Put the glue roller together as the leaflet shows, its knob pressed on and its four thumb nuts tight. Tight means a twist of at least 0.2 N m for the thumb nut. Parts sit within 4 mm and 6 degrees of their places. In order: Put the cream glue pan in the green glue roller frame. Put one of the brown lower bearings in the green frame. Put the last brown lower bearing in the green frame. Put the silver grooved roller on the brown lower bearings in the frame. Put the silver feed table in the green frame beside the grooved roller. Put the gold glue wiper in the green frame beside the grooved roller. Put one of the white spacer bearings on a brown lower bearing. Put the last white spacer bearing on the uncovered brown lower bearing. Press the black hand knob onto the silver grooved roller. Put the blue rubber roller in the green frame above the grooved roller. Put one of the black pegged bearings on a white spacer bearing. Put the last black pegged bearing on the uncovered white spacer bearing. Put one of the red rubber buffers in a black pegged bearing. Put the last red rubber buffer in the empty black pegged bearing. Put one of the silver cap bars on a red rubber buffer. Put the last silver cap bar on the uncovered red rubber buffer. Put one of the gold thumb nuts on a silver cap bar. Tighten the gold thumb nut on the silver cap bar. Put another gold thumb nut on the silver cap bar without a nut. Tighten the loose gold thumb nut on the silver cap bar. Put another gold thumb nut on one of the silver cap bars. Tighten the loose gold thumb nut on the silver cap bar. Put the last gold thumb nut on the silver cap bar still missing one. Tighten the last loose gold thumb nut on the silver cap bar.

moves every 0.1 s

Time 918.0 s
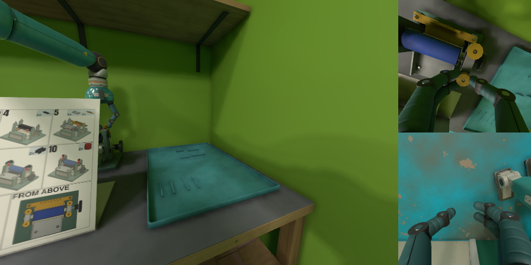C511 R522671135500600500458500591033t500474646i512524647m488524647e539540129 L398515384500600500579500562013t500515644i512485646m488485646e385449310 E546511

hold
L501499500500501500500
hold
L501499500500502500500
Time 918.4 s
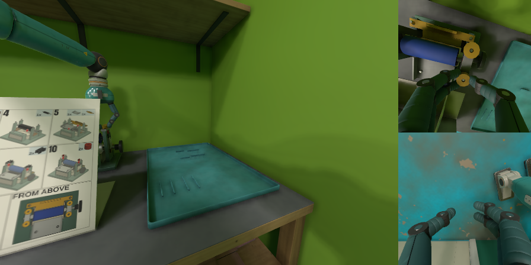C511 R522671135500600500458500591033t500474646i512524647m488524647e539540129 L398515384500600500582500557013t500516644i512485646m488485646e385449310 E546511

L501499500501511500500e498504500
L501499500501520500500
L501499500500526499500
L501498499500527500500
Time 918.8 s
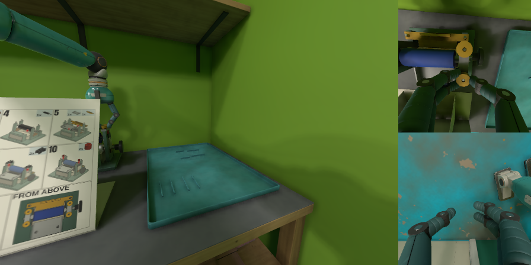C511 R522671135500600500458500591033t500474646i512524647m488524647e539540129 L399515384500600501594500534013t500515644i512486646m488485646e385450310 E546511

L501498500500517500500
L501499500500506500500
hold
hold
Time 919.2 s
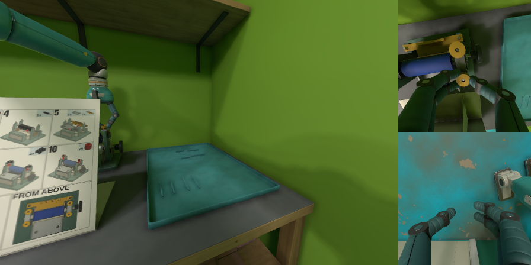C511 R522671135500600500458500591033t500474646i512524647m488524647e539540129 L399515384500600501598500519013t500515644i512485646m488485646e385450310 E546511

L500498500500511499500
L500498500500522500500
L501498499500527500500e498503499
L501498499500527500500
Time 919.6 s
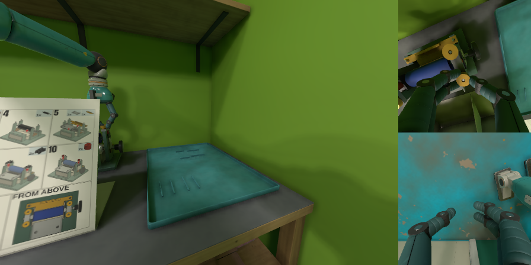C511 R522672134500600500458500591033t500474646i512524647m488524647e539541129 L398515383500600500600500492013t500515644i512485646m488485646e384450310 E546511

L501498500500517500500
L501498500500506500500
hold
hold
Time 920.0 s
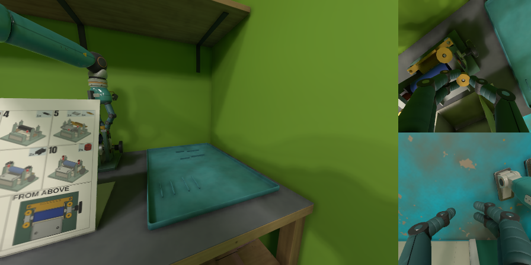C511 R521672134500600500458500591033t500474646i512524647m488524647e539541129 L399515383500600500597500477013t500516644i512486646m488485646e384451310 E546511

Lt500486494i500512495m500511495
Lt500499500i500501500m500501500
Lt500501500i500499500m500499500
Lt500503500i500498500m500498500
Lt500503499i500497499m500497499
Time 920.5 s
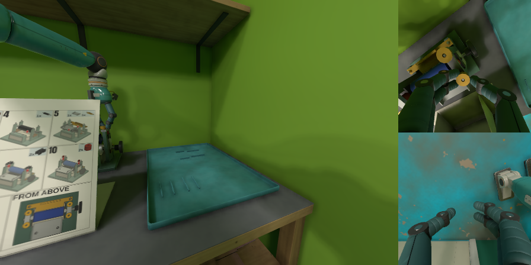C511 R521672134500600500458500591033t500474646i512524647m488524647e538541130 L399515383500600501597500477019t500518645i512482647m488481647e384451310 E546511

Lt500507500i500493499m500494499
Li500492500m500494500
Lt500504501i500495500m500494500
Lt500502501m500498501
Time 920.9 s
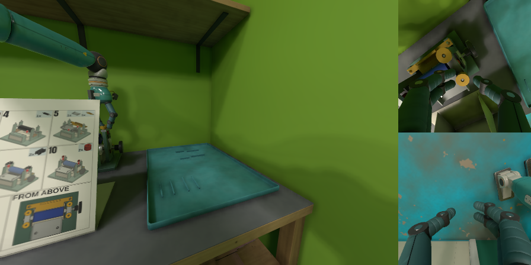C511 R521672134500600500458500591033t500474646i512524647m488524647e538541130 L399515383500600501597500477032t500524645i512475646m488475646e384451310 E546511

hold
L499500500500492500500m500501500
L499500500500479500500
L500501500500464500500
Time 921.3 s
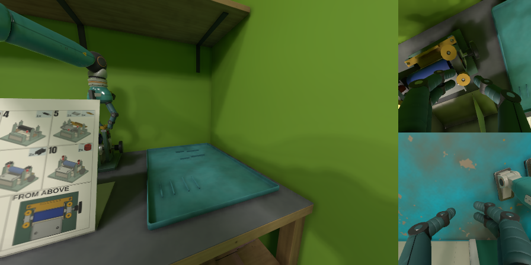C511 R521672134500600500458500591033t500474646i512524647m488524647e538541130 L399515383500600501600500499033t500525645i512475646m488475647e384450310 E546511

L500501500500452500500e500501500
L500500501500446500500
L499500502500444499500
L499500501500443499500
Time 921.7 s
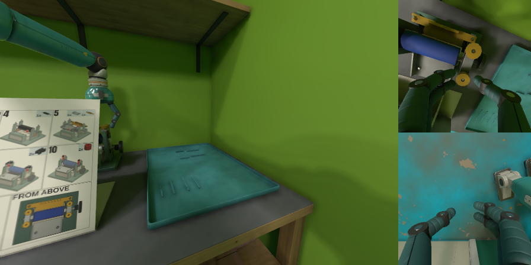C511 R521672135500600500458500591033t500474646i512524647m488524647e539541129 L398515384501600501570499571033t500525645i512475646m488476646e385449310 E546511

L499499500500443500500e500500500
L499499500500443500500
L499500500500442500500
L499501500500443500500e500500500
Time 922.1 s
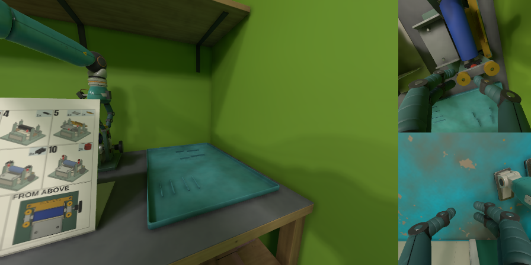C511 R521672135500600500458500591033t500474646i512524647m488524647e539541129 L398515384500600501491499600033t500525645i512475646m488476646e385449310 E546511

L499501500500443499500
L498500499500443499500
L498500499500444500500
L500500499500444500500e500500500
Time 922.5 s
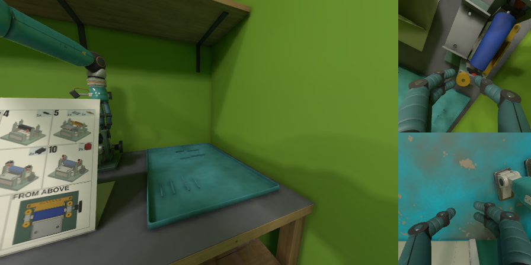C511 R521672135500600500458500591033t500474646i512524647m488524647e539540129 L397515384500600501419499559033t500525645i512475646m488476646e385448310 E546511

L501500499500443499500
L501500499500443499500
L500499499499443500500e500500500
L501500499499443500500
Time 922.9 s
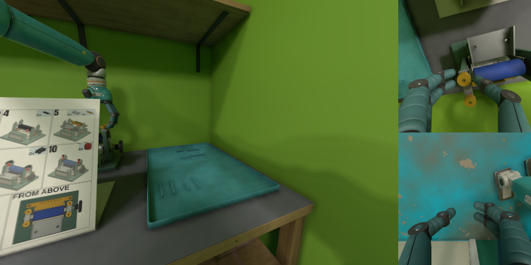C511 R522672135500600500458500591033t500474646i512524647m488524647e539540129 L398515383500600500403500477033t500525645i512475646m488476646e385448310 E546511

L501500499500443499500
L500501499500447500500
L500500499500454500500
L501500500500468500500e499501499
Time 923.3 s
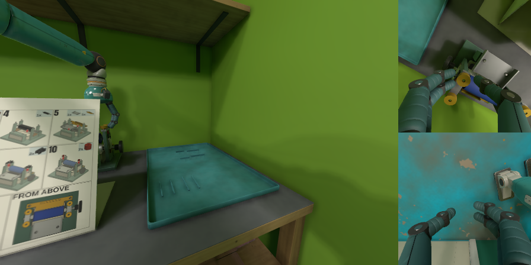C511 R521672135500600500458500591033t500474646i512524647m488524647e539541129 L398515383500600500443500418033t500525645i512475646m488476646e385447310 E546511

L500500500500485500500
hold
L500500500500500500500
hold
L500500500
Lt500496500i500503500m500504500
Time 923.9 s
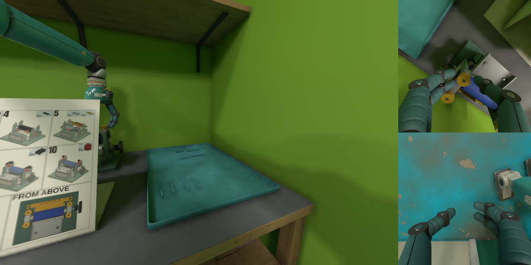C511 R521672135500600500458500591033t500474646i512524647m488524647e538541130 L398515383500600500449500414033t500525645i512475646m488476646e385447310 E546511

L499500500t500488500i500511500m500512500
L498499500t500489500
Lt500495500i500506500m500505500
L499500500500502500500i500499500
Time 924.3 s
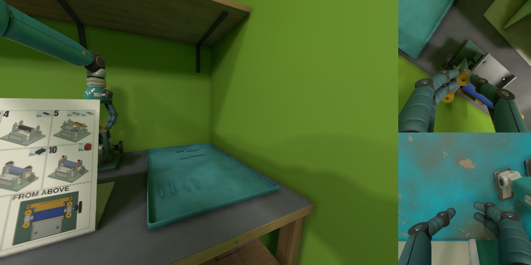C511 R521672135500600500458500591033t500474646i512524647m488524647e538541130 L398515383500600501449500414019t500518646i512483647m488482648e385447309 E546511

L499501500500514500500t500487495i500507497m500510496
L499501501500528500500t500478490i500515494m500517493
L500500501500542500500t500475487i500519492m500520491
L500500501500551500500e500503500
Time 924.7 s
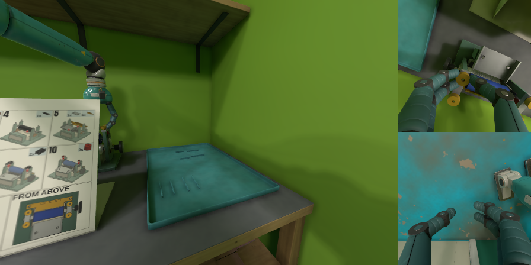C511 R521672134500600500458500591033t500474646i512524647m488524647e539541130 L397515383500600500420500440015t500516645i512483646m488484646e385447310 E546511

L500500501500555500500i500520492m500519492
L500499501500556501500t500476488m500520492
L500499501500556501500t500475487i500521492
L500500500500556500500e499503500
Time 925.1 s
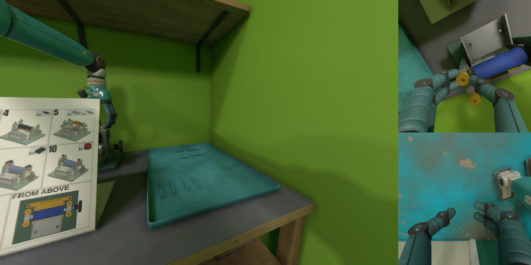C511 R521671135500600500458500591033t500474646i512524647m488524647e539540129 L397515384500600500402500518015t500515645i512483646m488484646e385447310 E546511

L500500500500556500500
L500500499500556500500
L500500499500556501500e499502499
L500500500500556501500
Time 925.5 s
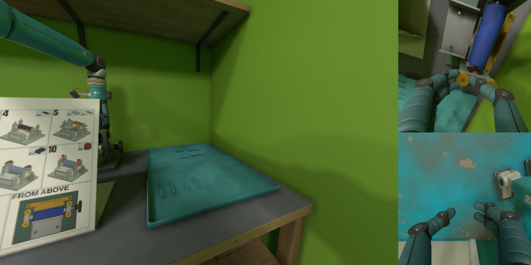C511 R521671134500600500458500591033t500474646i512524647m488524647e539540129 L397515384500600500448500585014t500515645i512483646m488485646e385448310 E546511

L500500500500556500500t500476488i500520492m500519492
L500500499500556500500e498503498
L500500499501556500500
L500500499501555501500t500477488i500519492m500518492
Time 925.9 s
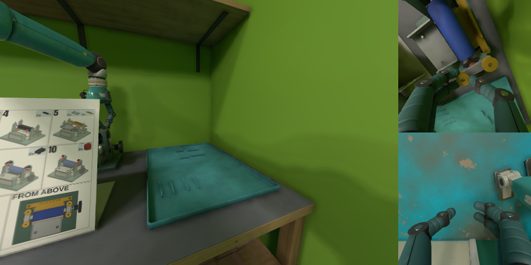C511 R522672135500600500458500591033t500474646i512524647m488524647e539540129 L398515384501600501529499596014t500515645i512483646m488485646e385449310 E546511

L499500499500549501500
L499500499500540500500
L498500499500524500500
hold
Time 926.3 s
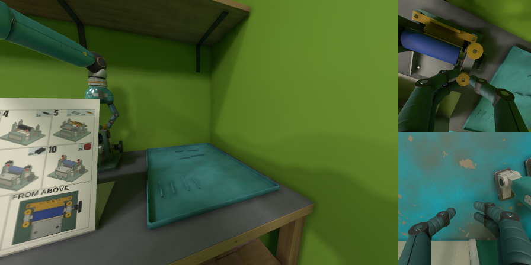C511 R521672134500600500458500591033t500474646i512524647m488524647e539541129 L398515384501600501577499564014t500516645i512483646m488485646e385449310 E546511

Lt500475488i500520492m500518493
hold
L498500500500501500500t500473486i500522491m500520492
L498500500500510500500t500471484i500523490m500521491e498504498
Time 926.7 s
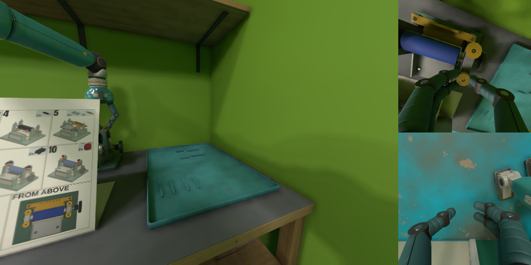C511 R521672135500600500458500591033t500474646i512524647m488524647e539541129 L398515384501600500579499561014t500516645i512484646m488486646e385449310 E546511

L498500500500520500500
L499500500500526500500
L499500499500527501500
L499500500501518501500
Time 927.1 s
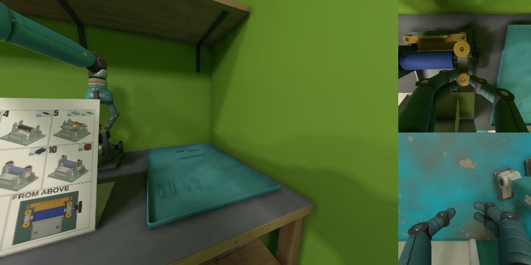C511 R521672134500600500458500591033t500474646i512524647m488524647e539541129 L398515383500600500596500528014t500516645i512484646m488486646e384450310 E546511

L498500500
hold
hold
L498500500500510500500
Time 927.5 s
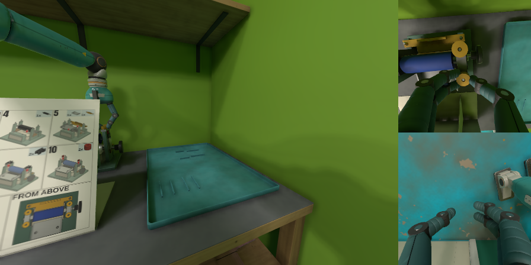C511 R521672135500600500458500591033t500474646i512524647m488524647e539541129 L398515383500600501597500524014t500516645i512484646m488486646e384450310 E546511

L498500500500521500500
L498499499500527500500e499503500
L498499499500527500500
L498499500500517500500
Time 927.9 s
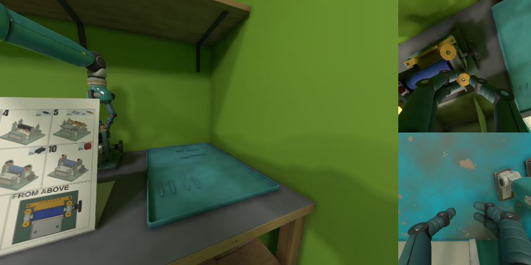C511 R521671134500600500458500591033t500474646i512524647m488524647e539540129 L398515383501600501599499487013t500516645i512484646m488486646e384450310 E546511

hold
L499499500500501501500
hold
hold
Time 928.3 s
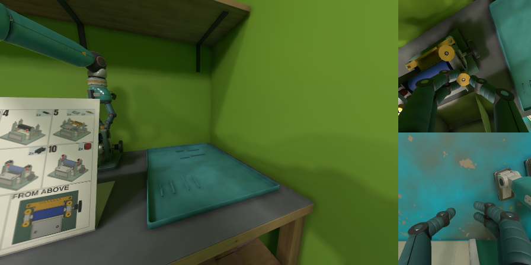C511 R521671135500600500458500591033t500474646i512524647m488524647e539540129 L398515383500600500599500485013t500516645i512484646m488486646e384450310 E546511

L499499500500511500500
L499499500500522500500
L499499500500527500500
L499499500500527500500
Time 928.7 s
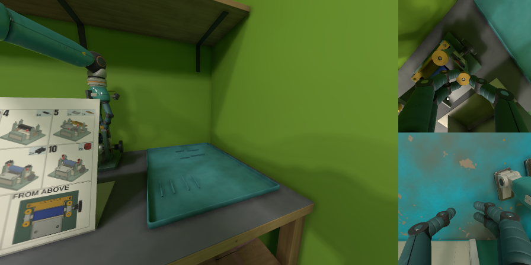C511 R521671135500600500458500591033t500474646i512524647m488524647e539540129 L398515383500600500590500455013t500516645i512484646m488488646e384450310 E546511

L499499501501518500500e499503501
Li500524489m500517492
hold
hold
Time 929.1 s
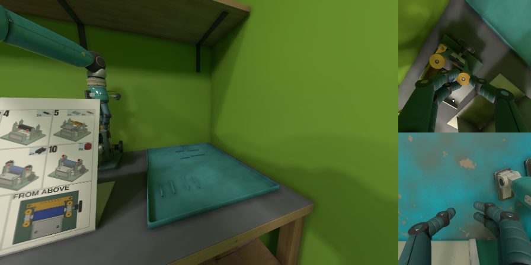C511 R521671135500600500458500591033t500474646i512524647m488524647e539540129 L398515383501600500585500447013t500516645i512484646m488488646e384451309 E546511

L500499501500512500500
L499499501500523500500
L499499501500528501500
L500499502501528500500i500525488m500515493
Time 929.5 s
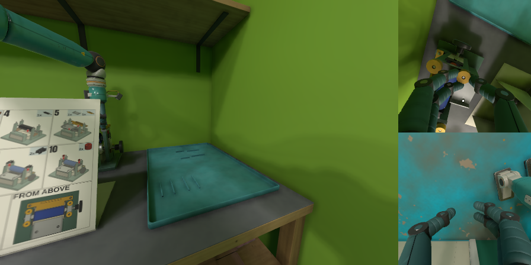C511 R521672135500600500458500591033t500474646i512524647m488524647e539540129 L397515382500600500564500423010t500515645i512482646m488493644e384450309 E546511

L502499503501518500500t500471484i500527487m500510495
Lm500508496
hold
L503499503500501499500m500506497
